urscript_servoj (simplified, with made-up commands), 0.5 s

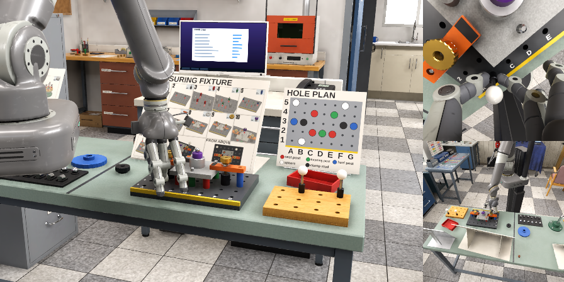R joints -63 35 -19 128 19 24 93, 344 284 31, 1 -4 -100, 26 -97 4, 10, tips 0 -18 175, 30 95 176, 0 15 178, -30 94 176. Torso joints 863. Base. Camera 237 -870 440, 20 94 -26, 98 -21 1
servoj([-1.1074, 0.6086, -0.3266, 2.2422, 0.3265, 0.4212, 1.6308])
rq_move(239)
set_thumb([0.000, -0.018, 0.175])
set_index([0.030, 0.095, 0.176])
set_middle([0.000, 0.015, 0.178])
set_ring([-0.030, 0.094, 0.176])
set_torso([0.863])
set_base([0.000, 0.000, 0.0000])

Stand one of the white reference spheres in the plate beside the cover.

servoj([-1.0990, 0.6185, -0.3179, 2.2413, 0.3368, 0.4081, 1.6270])
rq_move(255)
set_thumb([0.000, -0.005, 0.170])
set_middle([0.000, -0.008, 0.168])
set_ring([-0.030, 0.095, 0.176])
